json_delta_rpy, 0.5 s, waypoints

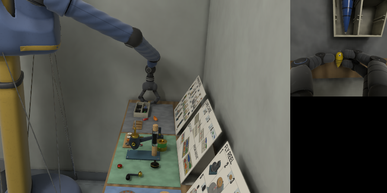R 786 146 0, -1 0 -100, -92 38 0, 19, tips 0 -22 157, 15 20 158, -15 20 159. Camera 170 -2038 811, 24 92 -32, 97 -25 3

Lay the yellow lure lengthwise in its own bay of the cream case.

{"arm": {"position": {"x": -0.9, "y": -0.1, "z": 6.4}, "grip": 0.19, "thumb": {"thumb_x": 0.0, "thumb_y": -5.1, "thumb_z": 3.2}, "index": {"index_x": 0.0, "index_y": 3.8, "index_z": 2.2}, "middle": {"middle_x": 0.0, "middle_y": 4.3, "middle_z": 2.2}}}
